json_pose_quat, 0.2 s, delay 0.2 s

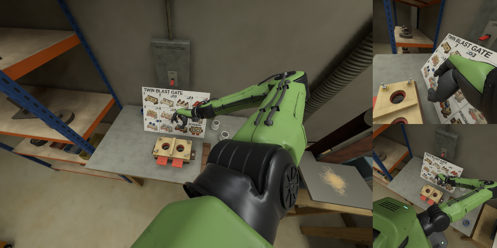R 434 -356 169, 20 39 -90, 98 -10 17, 31, tips 18 26 119, 17 84 129, 4 59 112, -10 40 66. Base. Head -49 52. Camera 100 -57 735, 41 -47 -78, -75 -66 0
{"arm": {"position": [0.434, -0.356, 0.169], "rotation": [0.076, -0.711, -0.666, -0.212], "gripper": 0.031, "thumb": [0.018, 0.026, 0.119], "index": [0.017, 0.084, 0.129], "middle": [0.004, 0.059, 0.112], "ring": [-0.010, 0.040, 0.066]}, "base": [0.000, 0.000, 0.000], "head": [-0.849, 0.900]}

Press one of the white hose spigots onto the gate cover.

{"arm": {"position": [0.434, -0.356, 0.170], "gripper": 0.096, "thumb": [0.015, -0.012, 0.123], "index": [0.023, 0.106, 0.125], "middle": [0.007, 0.106, 0.125]}}
